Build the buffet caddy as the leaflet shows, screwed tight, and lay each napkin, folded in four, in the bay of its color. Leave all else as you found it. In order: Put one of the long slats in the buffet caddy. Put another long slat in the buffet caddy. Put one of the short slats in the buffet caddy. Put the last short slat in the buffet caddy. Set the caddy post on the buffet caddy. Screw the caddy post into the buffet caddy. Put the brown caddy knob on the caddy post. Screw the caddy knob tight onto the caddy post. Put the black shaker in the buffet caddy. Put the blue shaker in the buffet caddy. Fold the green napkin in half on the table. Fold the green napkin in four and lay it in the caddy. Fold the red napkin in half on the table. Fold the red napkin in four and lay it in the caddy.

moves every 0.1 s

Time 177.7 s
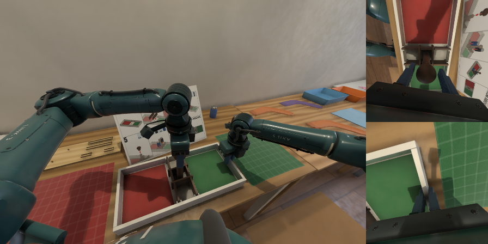C538 R549620331500600500595500531010e604551280 L495588313500600501490499599058e421542319

L500500499499478500500
L500500500500459500500
L500500500500450500500
L500500500500448500500e499496500
L500500500500448500500
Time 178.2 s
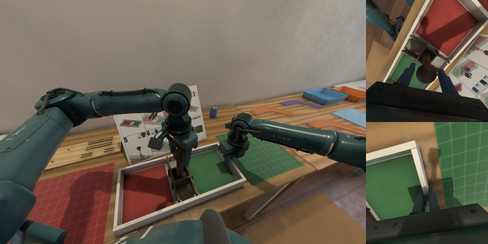C538 R549620331500600500595500531010e604551280 L495588313500600500436500577058e421542319

L501500500500448500500
L500500500500448500500
L500500500500448500500
Re500501500 L500500500500448500500e499496500
L500500500500448500500e499496500
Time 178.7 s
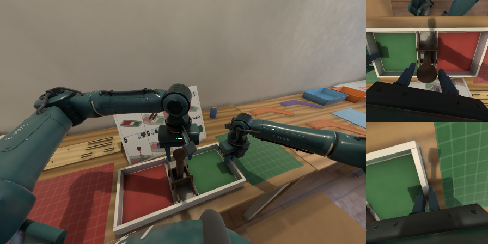C538 R549620331500600500595500531010e604551280 L495588313500600500402500482058e421541319

L500500500500448500500e499497500
Re499499501 L500500500500448500500e500497500
L500500500500448500500
L500500500500448500500
L500500500500448500500
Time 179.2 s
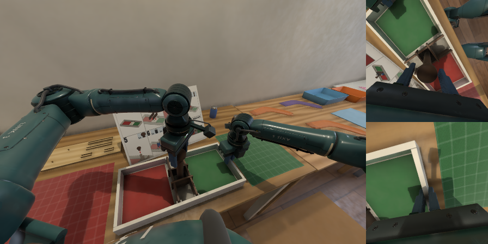C538 R549620331500600500595500531010e604551280 L495588313500600500458500409058e421540319

L500500500500448500500
L500500500500448500500e499497500
L500500500500448499500e499494499
L500500500500448499500
L500499500499447500500
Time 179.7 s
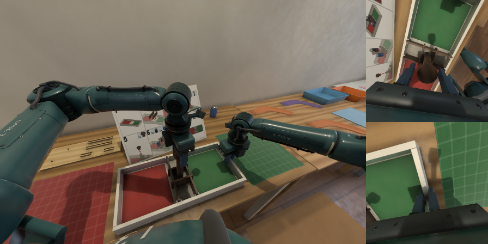C538 R549619331500600500595500531010e604551281 L495587313501600501550500413058e420538319

L501498501500447500500
L500500500500448500500
L500501500500448500500
L500501500500448499500e499495499
L500500500500448499500
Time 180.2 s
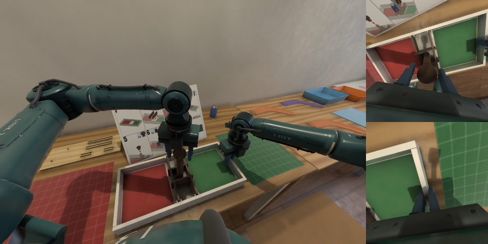C538 R549619331500600500595500531010e604550280 L496587313501600501600500492058e421536318

L499500499499448500500
L500500500499448500500
L500500500500448500500
L500500500500448500500
L500500500500452500500
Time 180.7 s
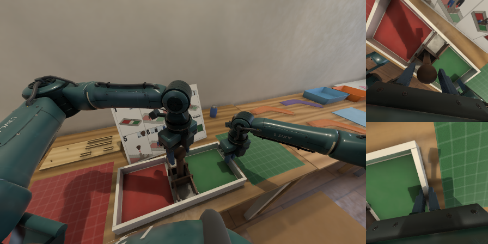C538 R549618331500600500595500531010e604550280 L495586313500600500564500577058e420535318

L500500500500469500500
hold
hold
L500500500500500500460
L500500500500500500460
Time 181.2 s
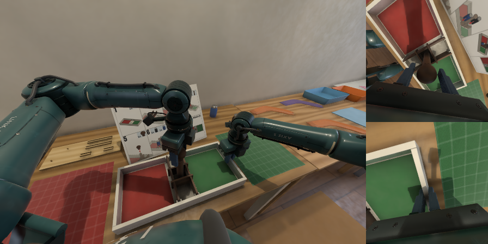C538 R549618331500600500595500531010e604550280 L495586313500600500541500591058e420534318

L500500500500500500460
L500500500500500500460
L500500500500500500490
L500500500500500500490
L500500500500500500490
L500501500
L500502500
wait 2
L500502500500519500500
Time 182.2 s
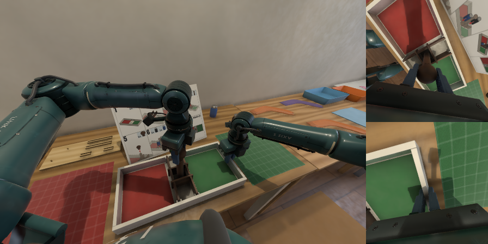C538 R549618331500600500595500531010e604550281 L495586313500600501540500591042e420534318

L500502500500539500500
L500502500500547500500
L500502500500547500500
L500502500500547500500
L500502500500547500500e500501500
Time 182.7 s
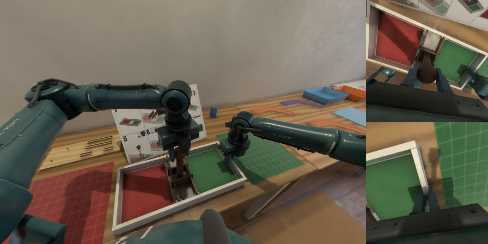C538 R549618331500600500595500531010e604550280 L495586313501600501593499536042e420537318

L500502500500547500500
L500502500500547500500
L499502500500548500500
L499502500501548500500
L499502500501547500500
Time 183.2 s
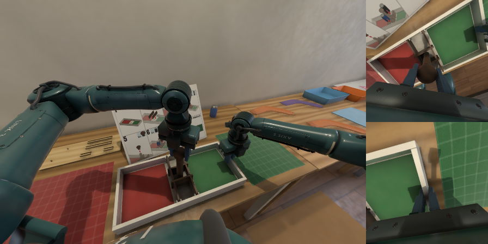C538 R549619331500600500595500531010e604550281 L496586313501600500588499453042e420538319

L499502500500547501500e500499500
L499502500500547501500
L499502500500547501500
L498502500500547501500
L498502500501544501500
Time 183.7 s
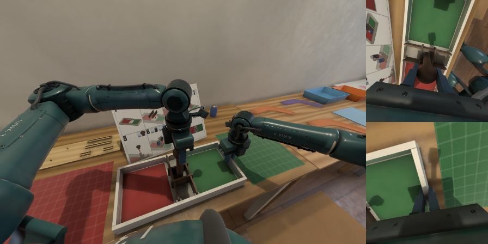C538 R549618331500600500595500531010e604550281 L496586313501600500531499405042e421538319

L498502501501528501500
L498502501501511501500
hold
hold
L498502501501519500500
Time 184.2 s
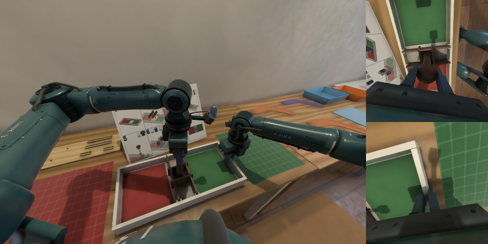C538 R549618331500600500595500531010e604550281 L496586313501600500497500400042e421539319

L498502501501537500500
L498502501501545501500e500499500
L498502501501545501500
L498502501501546500500
L498502501501546500500
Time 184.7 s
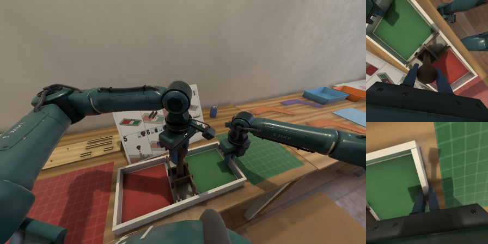C538 R549619331500600500595500531010e604550281 L496587313501600499435500424042e421540319

L499502502501546500500
L499502502501546500500
L499501502501546500500e499500500
L499501502501545500500e498499500
L499501502501545500500e498500500
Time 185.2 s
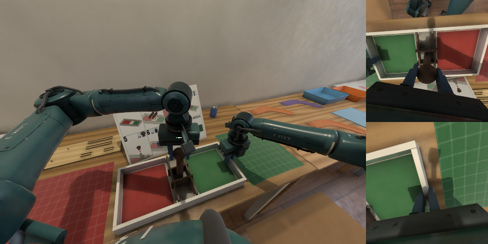C538 R549619331500600500595500531010e604551281 L495587313500600500400500505042e421541319

L499501502501546500500e499502500
L499501502501546500500e499502500
L500501501500546500500e499502500
L500501501500546500500e499502500
L500501501500546500500e499502500
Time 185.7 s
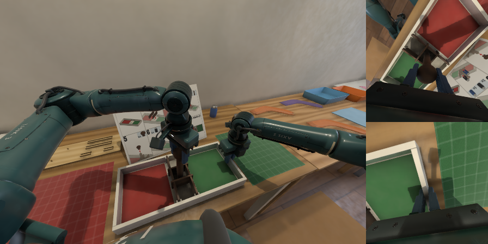C538 R549618331500600500595500531010e604550281 L495587313500600500437500578042e421542319

L500501501500545500500e499502500
L500501501500543500500
L500501501500527500500
L500501501500510500500
hold
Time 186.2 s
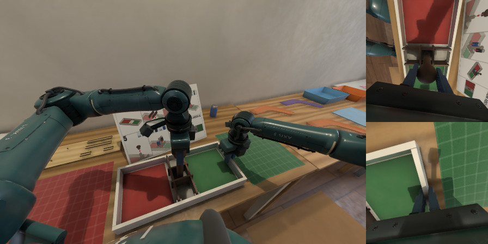C538 R549618331500600500595500531010e604550281 L495586313500600500489500599042e421542319

hold
hold
L500500500500500500516
hold
hold
hold
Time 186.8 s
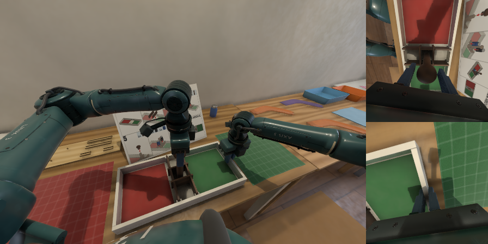C538 R549618331500600500595500531010e604550280 L495586313500600500490500599056e421542319

L500500500500497500500
L500500500500479500500
L500500500500459500500
L500500500500450500500
L500500500500448500500e499496500
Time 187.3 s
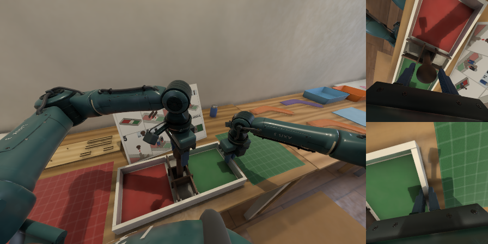C538 R549618331500600500595500531010e604550280 L495586313500600500444500583058e421542319

L500500500500448500500
L500500500500448500500
L500500500500448500500
L500500500500448500500
L500500500500448500500e499497500
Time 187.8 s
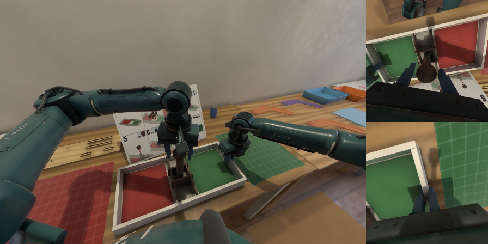C538 R549619331500600500595500531010e604550280 L495587313500600500400500502058e421542319

Re499499501 L500500500500448500500e499495500
L500500500500448500500e499497500
L500500500500448500500e500499500
L500500500500447500500e500498500
Re500501500 L500500500500448500500e500497500
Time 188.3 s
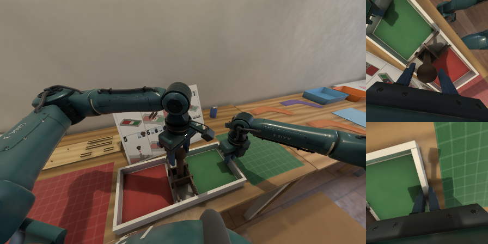C538 R549619331500600500595500531010e604550281 L495587313500600500442500419058e421541319

L500500500500448500500e500497500
L500500500500448500500e499498500
L500500500500448499500e499497499
L500500500500448499500
L500499500499448500500
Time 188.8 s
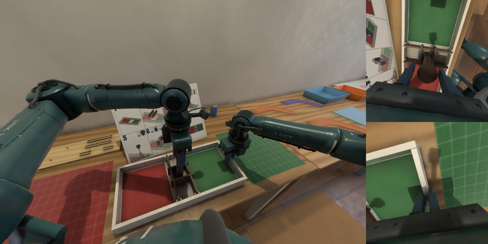C538 R549617331500600500595500531010e604549281 L495585313501600501533500405058e420537318

L501499500499448500500
L500501500500448500500
L500501501500448500500
L500500500500448500500e499495500
L500500500500448500500e500494500
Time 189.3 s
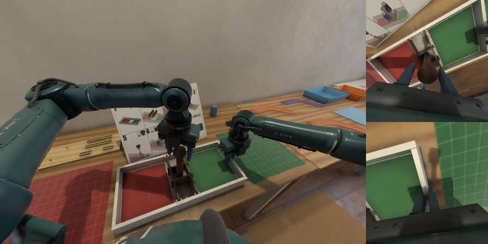C538 R549617331500600500595500531010e604549280 L495585313500600500593500463058e421536318

L500500500500448499500e499496499
L500501500500448499500e499498499
L500500500500448500500e500497500
L500499500500448500500e500496500
L500500500500448500500e500497500
